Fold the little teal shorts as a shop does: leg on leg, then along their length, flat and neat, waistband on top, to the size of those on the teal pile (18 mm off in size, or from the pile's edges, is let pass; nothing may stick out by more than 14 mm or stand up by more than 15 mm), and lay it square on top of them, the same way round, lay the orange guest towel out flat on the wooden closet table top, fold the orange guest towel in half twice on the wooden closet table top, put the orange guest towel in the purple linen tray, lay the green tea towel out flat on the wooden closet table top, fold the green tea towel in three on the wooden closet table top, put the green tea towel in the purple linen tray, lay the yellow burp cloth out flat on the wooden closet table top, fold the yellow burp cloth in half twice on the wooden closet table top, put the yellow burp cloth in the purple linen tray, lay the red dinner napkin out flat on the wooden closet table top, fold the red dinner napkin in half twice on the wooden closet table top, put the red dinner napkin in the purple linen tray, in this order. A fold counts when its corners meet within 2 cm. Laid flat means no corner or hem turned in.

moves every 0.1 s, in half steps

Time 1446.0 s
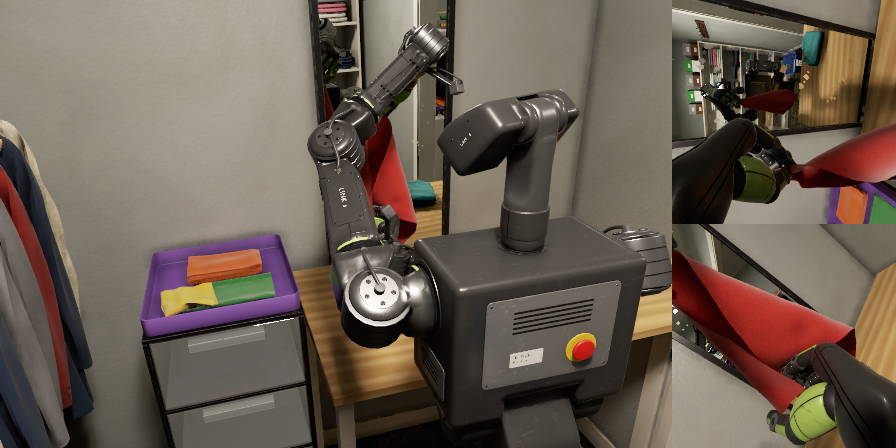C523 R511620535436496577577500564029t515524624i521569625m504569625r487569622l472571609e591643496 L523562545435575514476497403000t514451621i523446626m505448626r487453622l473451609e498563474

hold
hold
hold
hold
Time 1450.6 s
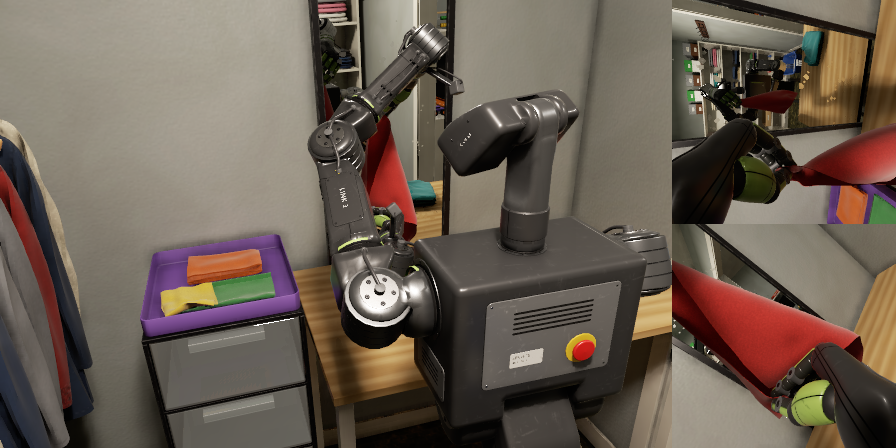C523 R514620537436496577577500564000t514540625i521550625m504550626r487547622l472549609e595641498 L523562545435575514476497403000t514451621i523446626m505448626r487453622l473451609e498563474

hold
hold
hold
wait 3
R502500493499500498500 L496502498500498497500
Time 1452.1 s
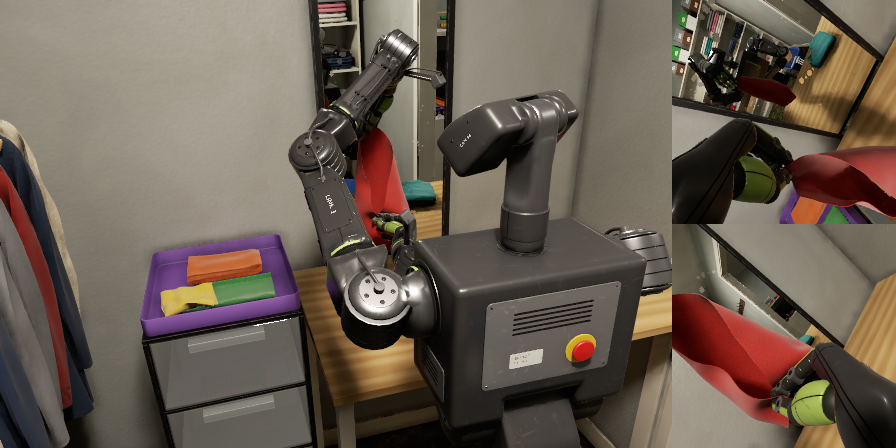C523 R521622531434500576575496566000t514540625i521550625m504550626r487547622l472549609e600649495 L517570546461592506493503400000t514451621i523446626m505448626r487453622l473451609e489566474

R528502494502498493500e528516494 L487516499499486476500e474504494
R531502495503498488500e532520494 L486518501499484476500e475508496
R534500495504496485500e536524488 L486518498499484476500
R538500497503496483500e542522489 L488520497497484475500
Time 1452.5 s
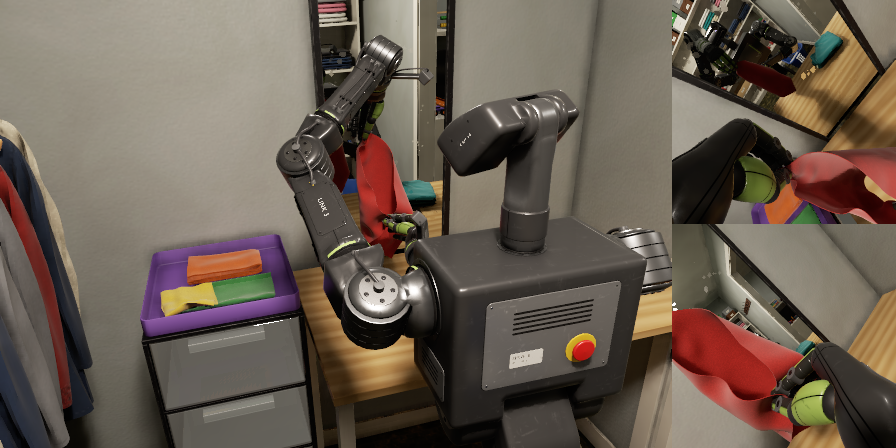C523 R527623531433505574573487567000t514540625i521550626m504550626r487547622l472549609e607653493 L514575546478598502505503400000t514451621i523446626m505448626r487453622l473451609e484568474

R538502497503496483500e545512497 L487520499497484475500
R539500499504496485500 L487520499497484475500
R539500499504494485500 L489520498497484475500
R536498498503494483500 L488518497497482475500
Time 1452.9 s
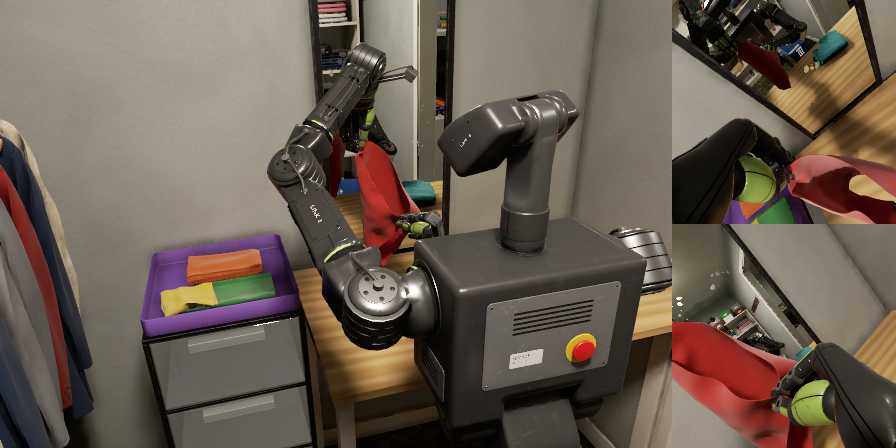C523 R536624531431513571567476570000t514540625i521550626m504550626r487547622l472549609e620654493 L512580547499600497519498402000t514451621i523446626m505448626r487453622l473451609e478574474

R536496498503496480500 L488518497497482475500
R536494501503494478500e550478511 L486516495495482476500
R534492505503492478500e555470511 L486516495495482476500
R533490511504492475500e555468511 L488514497494480475500
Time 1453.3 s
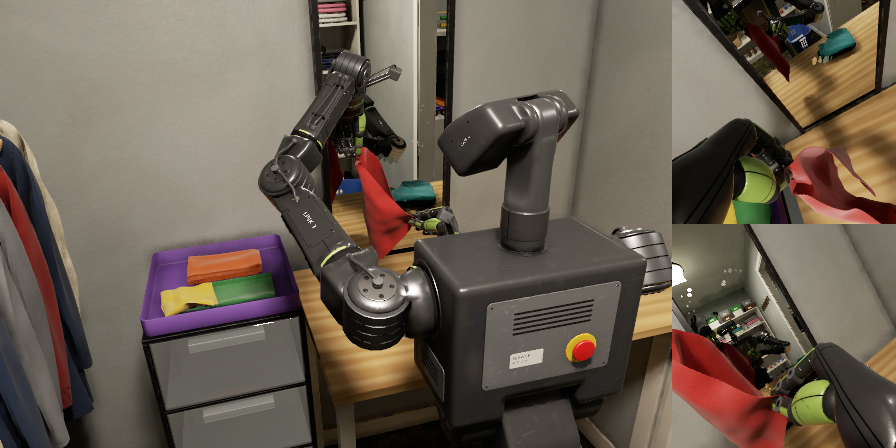C523 R543623532431523568559463572000t514541625i521550626m504550626r487547622l472549609e631649496 L510584546518598495532489406000t514451621i523446626m505448626r487453622l473451609e473578474

R532488514504494475500e551466509 L489514495494480475500
R531486515504494475500 L486516495494480475500
R527484517504492475500 L487514492495480476500
R523486518506492474500 L487514492493480478500
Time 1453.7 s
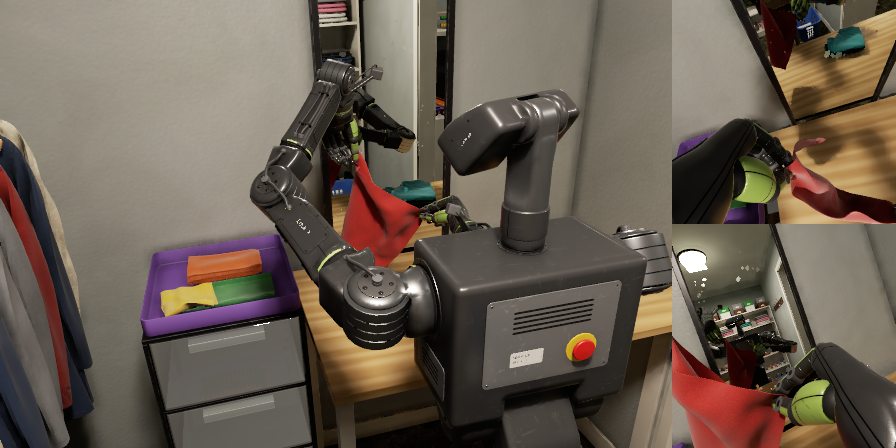C523 R549621536432533566548452573000t514541625i521550626m504550626r487547622l472549609e639643497 L508587545534594495541480411000t514451621i523446625m505448626r487453622l473451609e470582473

R519484516506492474500 L487512492492480476500
R516482515504492472500 L487512492492480476500
R513482518503492470500e531452509 L487512492492480476500
R510478520505492469500 L487512492492478476500
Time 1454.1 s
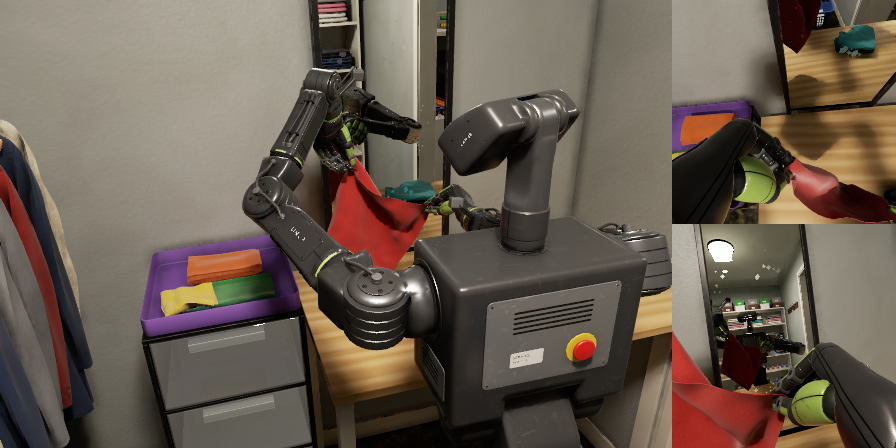C523 R552618540437545563532441574000t514541625i521550626m504550627r487547622l472549609e647634498 L506590544551586496549467420000t514451621i523446625m505448626r487453622l473451609e466586472

R508476521505492469500 L485512493489478475500
R508474521505490469500 L485512493489478475500
R508474521505490469500 L487512492489478475500
R505472521505492469500 L487512492491478477500
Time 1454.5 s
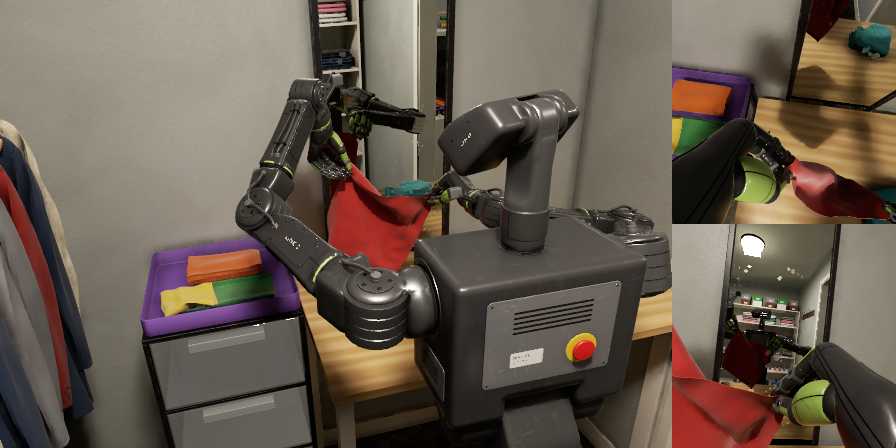C523 R554614545444556561512433573000t514541625i521550626m504550627r487547622l472549609e652624499 L503593543566575500555451432000t514451621i523446625m505448626r487453622l473451609e462591471

R503472518505492469500t503520492e510450507 L487510492491478477500
R501472514504492472500e508452507 L484510492491478477500
R499472513504492475500e504458505 L484510492488480477500
R497472512504494475500 L484510492488478477500
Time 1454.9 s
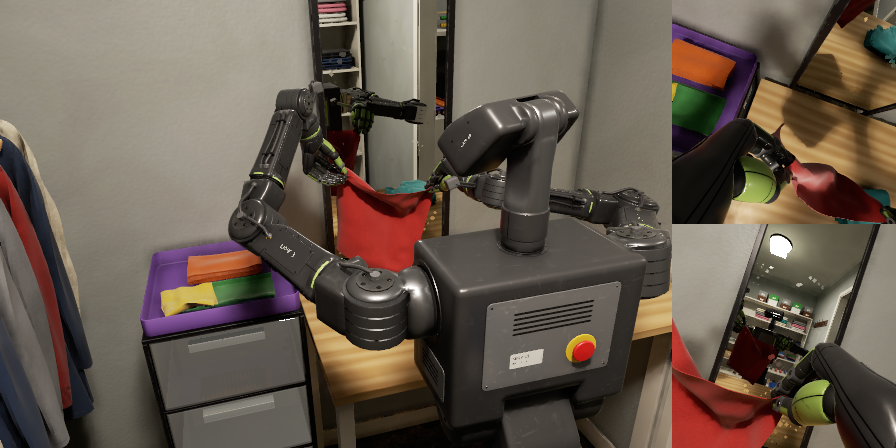C523 R554609548453565560494430571000t514541625i521550626m504550627r487547622l472549609e653615501 L500595543578563506555437445000t514451621i523446625m505448626r487453622l473451609e459596469

R495470511505494476500 L485510493489478478500
R493470510503492478500 L485510493487478479500
R491468511503492478500 L486508491486478478500
R489468508504494475500 L486508491486478478500
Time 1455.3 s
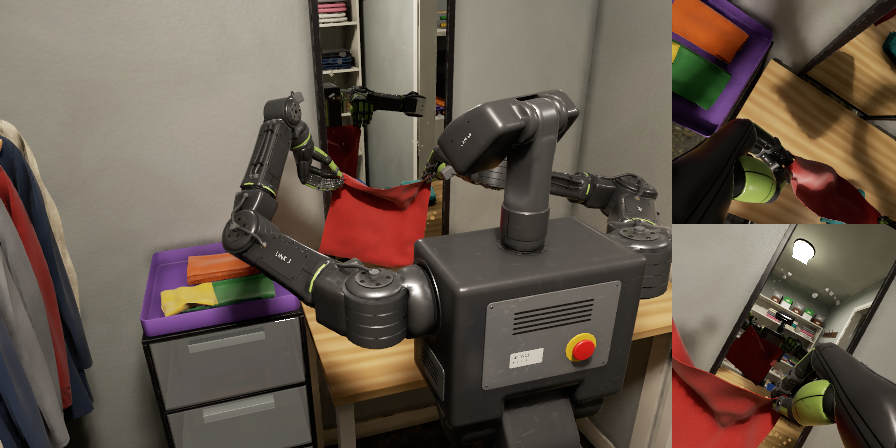C523 R552603551462571560478431569000t514541625i521550626m504550627r487547622l472549609e651607502 L497597542585550514551424461000t514451621i523446625m505448626r487453622l473451609e455600466

R488468507504494475500 L484508492489480478500e483516483
R488472504503494480500 L487506492491484481500
R491480501502496489500 L491502494493488488500
R496488498501498494500 L499498496495494494500
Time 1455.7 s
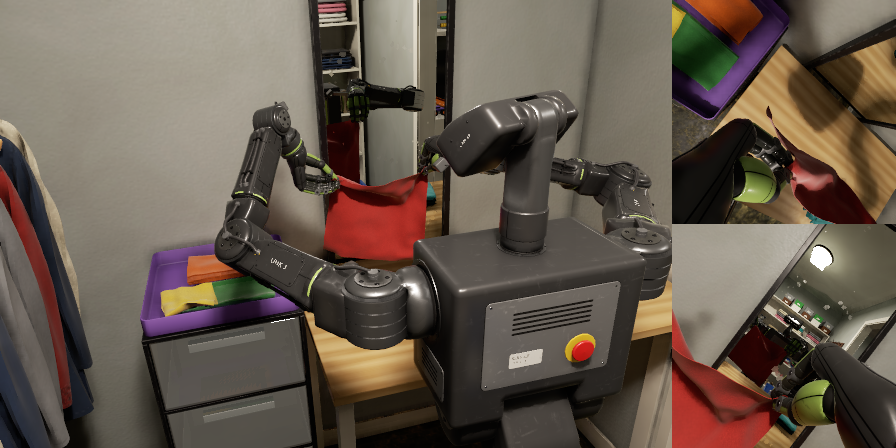C523 R550598552469574560467433567000t514541625i521550626m504550627r487547622l472549609e648600504 L494598541589541521546416471000t514451621i523446625m505448626r487453622l473451609e452603463

R502494499
hold
hold
L500498497
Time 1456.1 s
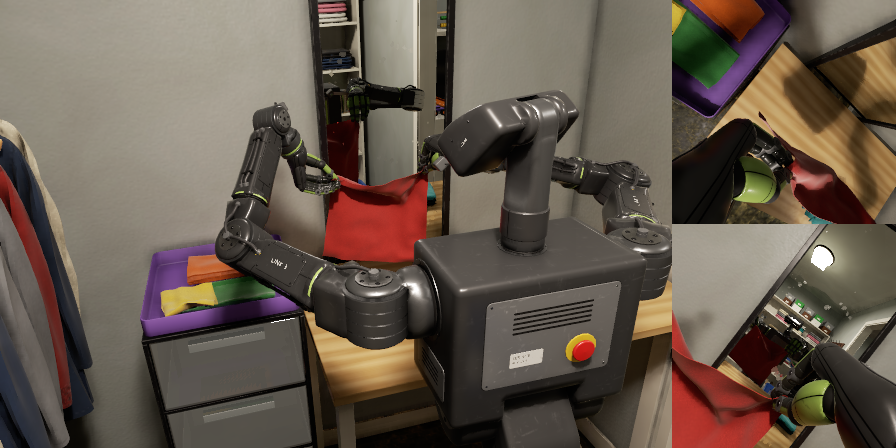C523 R550598553470574560467433566000t514541625i521550626m504550627r487547622l472549609e647600504 L495598541589541521545416472000t515451621i523446625m505448626r487453622l473451609e452603463

hold
hold
hold
hold
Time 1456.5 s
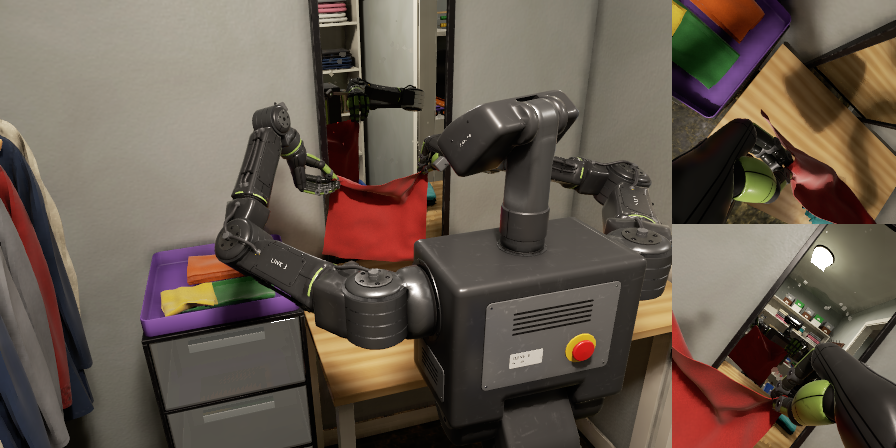C523 R550598553470574560467433566000t514541625i521550626m504550627r487547622l472549609e647600504 L495598541589541521545416472000t515451621i523446625m505448626r487453622l473451609e452603463

hold
hold
R503504510 L501502509502498499500
R504510522e500504500 L500508520
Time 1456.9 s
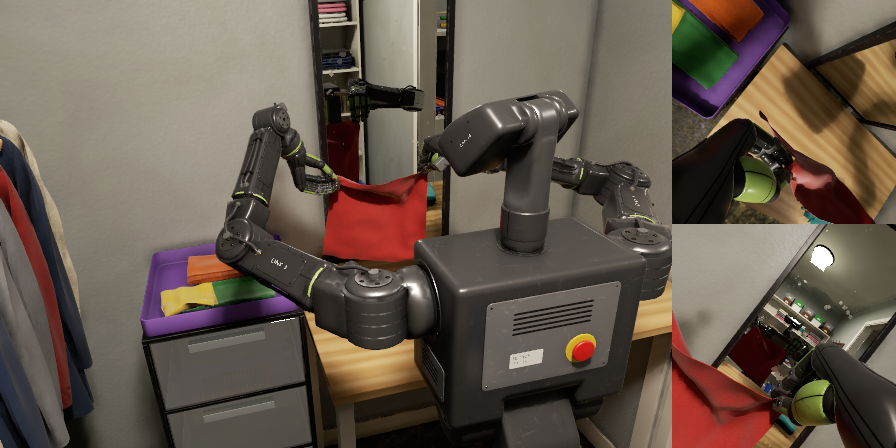C523 R550599554470574560467433566000t514541625i521550626m504550627r487547622l472549609e648600504 L494598542589540522545415471000t515451621i523446625m505448626r487453622l473451609e453603464

R505518534e504508499 L498518531503498500500
R506522538 L497526537
R507528537 L498530534504500499500
R508530531 L498528528
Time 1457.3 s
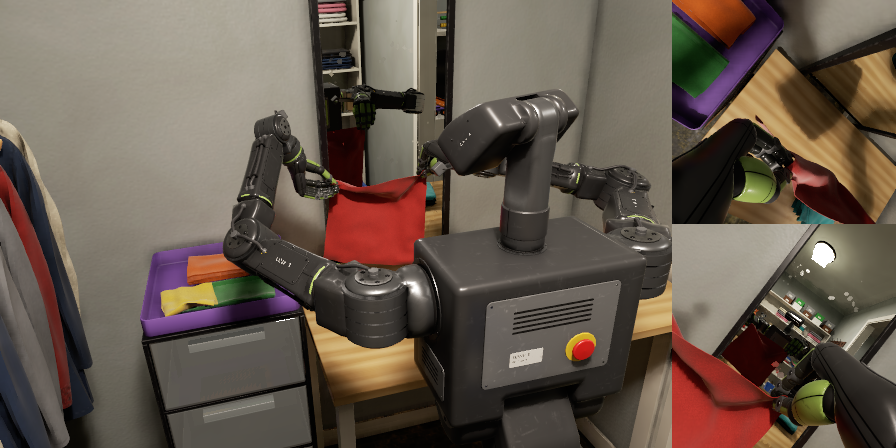C523 R551605562470575559467433567000t514541625i521550626m504550627r487547622l472549609e648603504 L494604550589539523545416469000t514451621i523446625m505448626r487453622l473451609e455605466

R508532524 L498528521504498499500
R506532518 L499532516503498498500
R504532512 L499534513503498498500
R501532509 L499534508504498499500
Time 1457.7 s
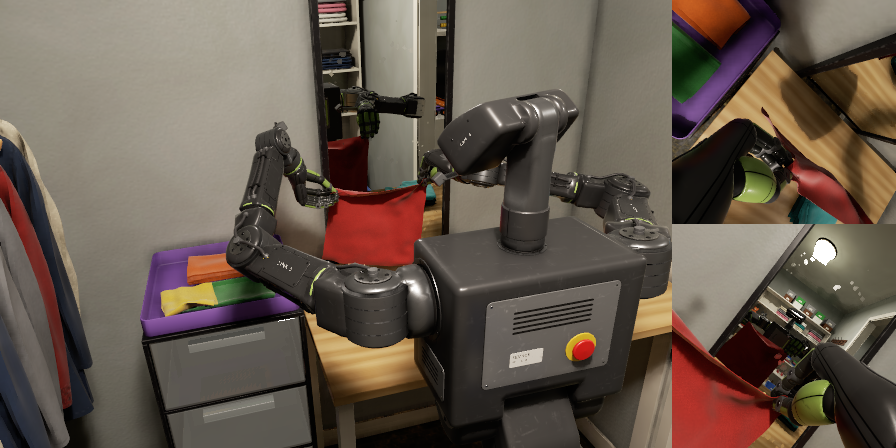C523 R552612566470574559467433566000t514541625i521550626m504550627r487547622l472549609e649607503 L493612554589538524544416468000t514451621i523446625m505448626r487453622l473451609e456609467

R502532503 L501534502
R504534495e503516498 L501534494
R505536486e506516495 L502536486
R504536482 L503538480501500502500
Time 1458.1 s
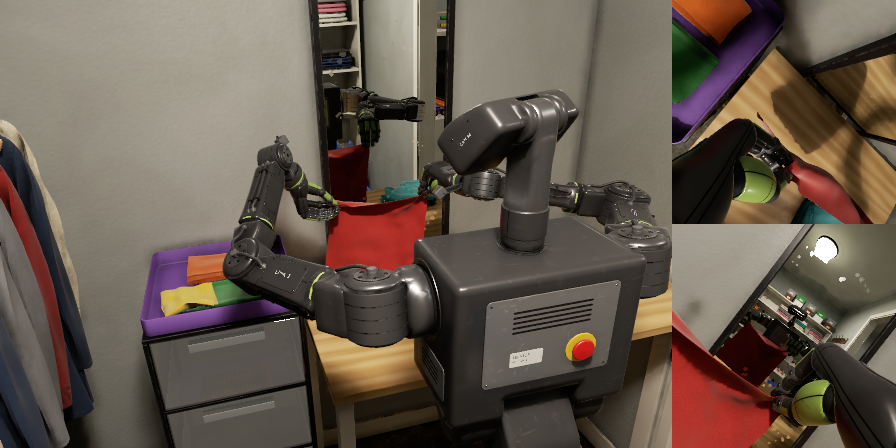C523 R552620565470574560467433566000t514541625i521550626m504550627r487547622l472549609e650611503 L493620553589538525544417467000t514451621i523446625m505448626r487453622l473451609e454614464

R505536476 L505536476500500503500
R507540472 L506538474498500504500
R508538467 L508536470499502506500
R507538462 L510538463
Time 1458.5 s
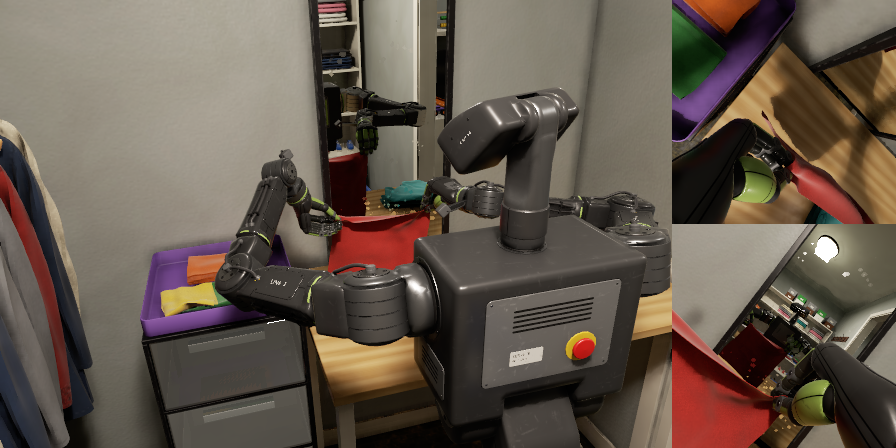C523 R554628559470574560467433566000t514541625i521550626m504550627r487547622l472549609e652617501 L495629548588541524547418467000t514451621i523446625m505448626r487453622l473451609e451620459

R508540460 L509538459498502504500
R509542459e512524489 L509538454496502505500
R510542453503500500500e513524488 L509540451495502506500
R511542447 L512542449493500508500
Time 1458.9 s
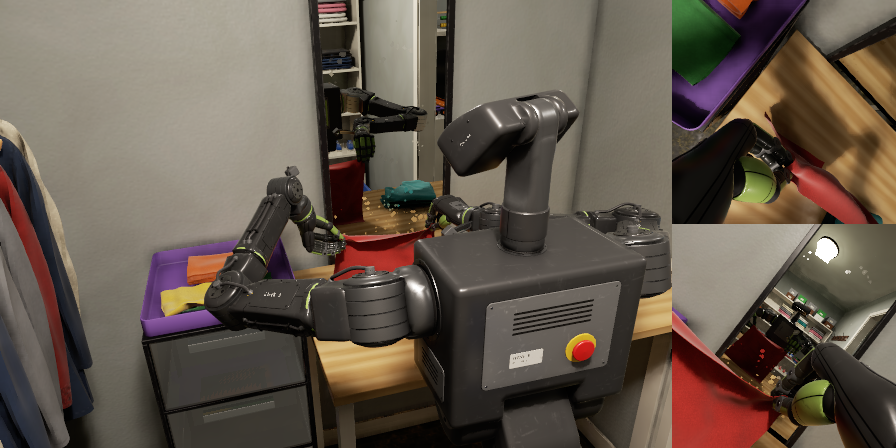C523 R556639549469573561467432565000t514541625i521550626m504550627r487547622l472549609e656624497 L497639536586546522551419470000t514452621i523446625m505448626r487453622l473451609e445626450

R510544446 L514542448491500509500e482508469
R510550443501500502500 L515544447491500509500
R512552442 L514548445491500509500
R515552442503500500500 L515550442490498507500
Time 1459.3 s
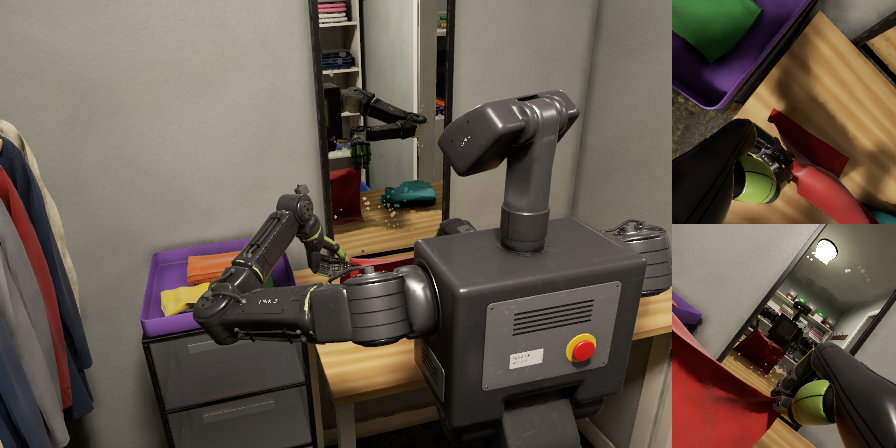C523 R558649538469573561467431565000t514541625i521550625m504550627r487547622l472549609e658630494 L499649526583552520555421474000t515452621i523446625m505448626r487453622l473451609e443628445

R515552442e512534476 L513550443490498507500
R512552442e509532479 L510548443489496508500
R510548446e506532478 L510546446488496507500
R511546450500500500500e506530478 L509542451488496507500
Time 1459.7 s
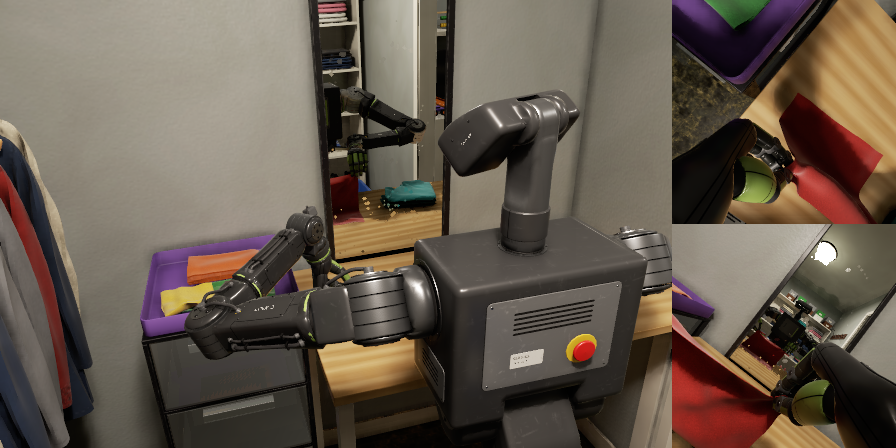C523 R560660526469572562467431564000t514541625i521550625m504550627r487547622l472549609e660638489 L502659515580557518560422483000t515452621i523446625m505449626r487453622l473451609e440630438

R510536460 L506534461492498506500
R507526472 L506526471494498505500
R504514485 L504512485
hold
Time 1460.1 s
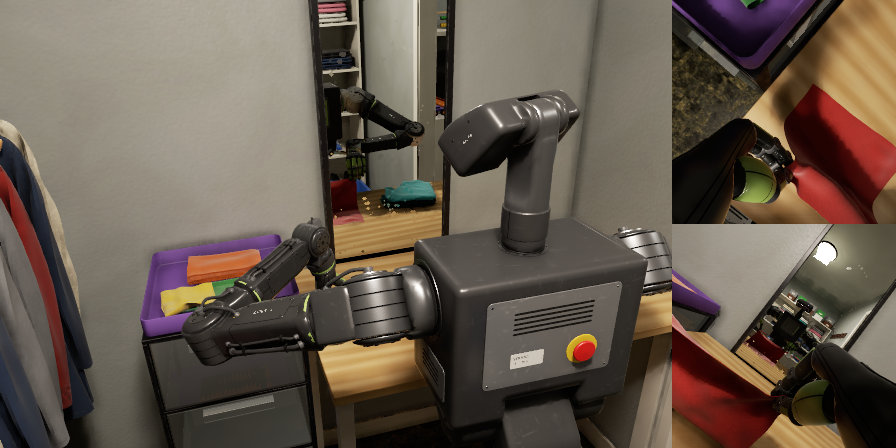C523 R561665521469572562468431564000t514541625i521550625m504550627r487547622l472549609e661642486 L503664510578560517562423486000t515452621i523446625m505449626r487453622l473451609e439631435

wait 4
L502496499
hold
L502498499
hold
hold
R502498499 L502498499
R501498502 L501498502 B499500500
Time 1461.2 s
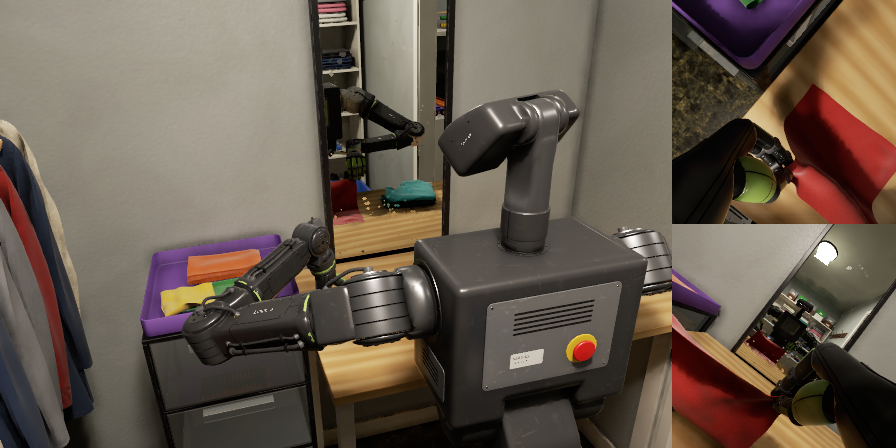C523 R561665522469572562467431564000t514541625i521550625m504550627r487547622l472549609e661642485 L503664510578560517562423486000t515452621i523446625m505449626r487453622l473451609e440631436

R501498504 L501498504 B497500500
R502498506 L502496506 B496501500
R503498508 L500496507 B495501500
R501498512 L498498511 B493501500
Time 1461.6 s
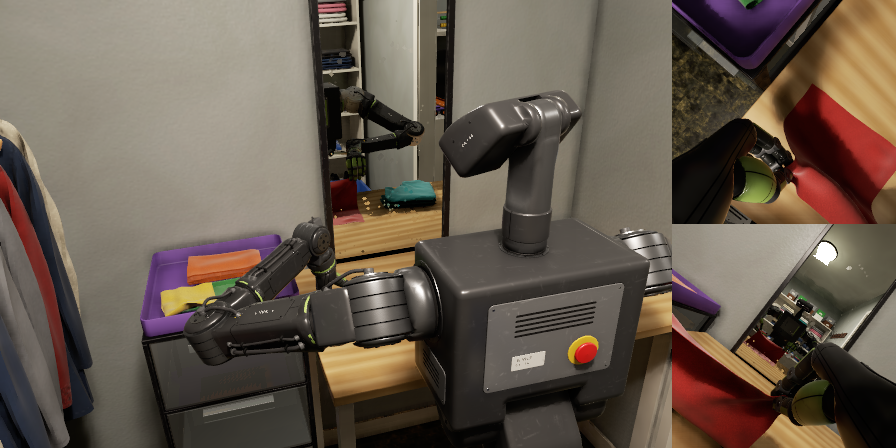C523 R561665522469572562468431564000t514541625i521550625m504550627r487547622l472549609e661641483 L503664510578560517562423486000t515452621i523446625m505449626r487453622l473451609e441631435

R499498516 L499498516 B491501500
R500498517 L502496516 B491502500
R501496519 L501496519 B490502500
R501496522 L499498523 B489502500
